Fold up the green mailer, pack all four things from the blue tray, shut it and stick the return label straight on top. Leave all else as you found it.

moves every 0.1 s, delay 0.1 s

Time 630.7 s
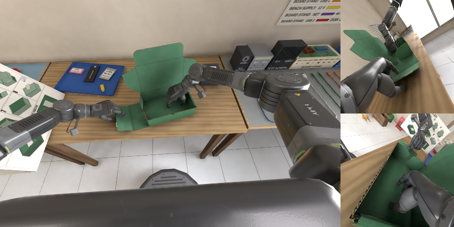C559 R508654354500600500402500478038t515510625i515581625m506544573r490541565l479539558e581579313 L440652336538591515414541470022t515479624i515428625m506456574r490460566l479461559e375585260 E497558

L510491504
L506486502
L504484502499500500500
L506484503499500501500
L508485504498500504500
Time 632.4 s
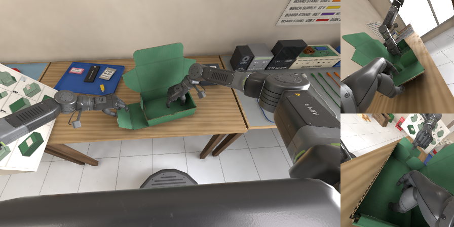C559 R508654354500600500402500478038t515510625i515581625m506544573r490541565l479539558e581579313 L445643337534593513412536469020t515480624i515433625m506456574r490460566l479461559e374580262 E497558

Li500504500
Li500504500
Li500504500
Li500504500
Li500504500
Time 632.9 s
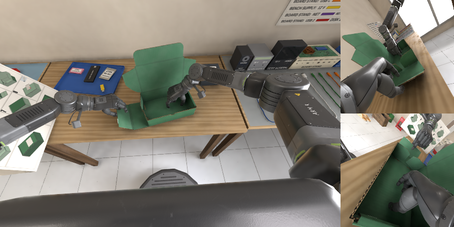C559 R508654354500600500402500478038t515510625i515581625m506544573r490541565l479539558e581579313 L445643337534593513412536469017t515480624i515439625m506456574r490460566l479461559e374580262 E497558

Li500504500
Li500504500
Li500505500
Li500505500
Li501505500
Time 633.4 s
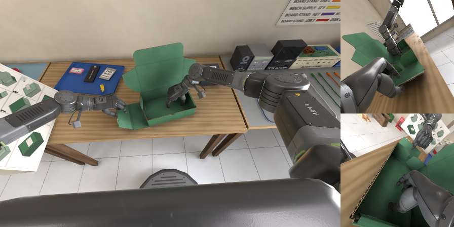C559 R508654354500600500402500478038t515510625i515581625m506544573r490541565l479539558e581579313 L445643337534593513412536469014t515480624i516446626m506456574r490460566l479461559e374580262 E497558

Lt500495500i500503499
Lt501488498i502508496m500500498r500500498l500500498
Lt502480496i503514493m500500497r500500497l500500497
Lt502478494i503516491m500500497r500500497
Li502511494m500500497r500500497l501499497
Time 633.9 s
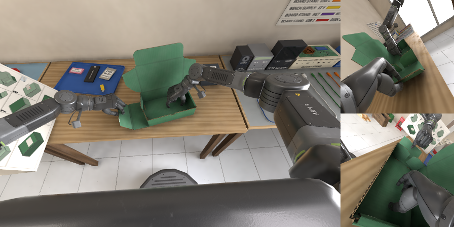C559 R508654354500600500402500478038t515510625i515581625m506544573r490541565l479539558e581579313 L445643337534593513412536469000t516469623i519456621m506456571r490460563l479461557e374580262 E497558

Lt501484495i501513494m500500497r500500497
Li502513494m500500497r500500497l501499498
Lt502483495i503515494m500500497r500500497l500500498
Lt502481494i503516492m500500497l500500498
Lt502480494m500500497r500499497l500500498
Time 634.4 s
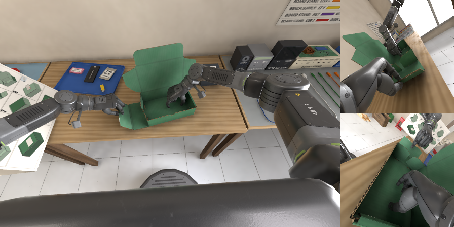C559 R508654354500600500402500478038t515510625i515581625m506544573r490541565l479539558e581579313 L445642337534593513412537469000t515470623i518457623m506456567r490460559l479460553e374580262 E497558

hold
Lt502479493m500500497l500499499
L502499502m500499498r499499499l500499499
L508495504498501505500
L515491507496501510500
L519487508495501514500m500499499r500499499l500499499e504478525
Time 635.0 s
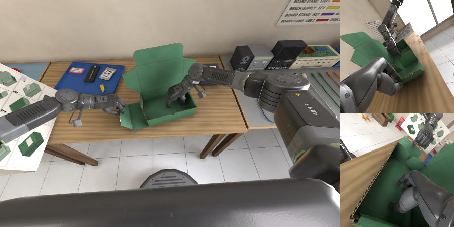C559 R508654354500600500402500478038t515510625i515581625m506544573r490541565l479539558e582579313 L447641338529595510410530469000t515469624i518457623m506455563r490458557l478459551e375577266 E497558

L519486508495500515500
L519485508494500517500
L519486507494500518500
L520486508493500519500
L521486508493500519500
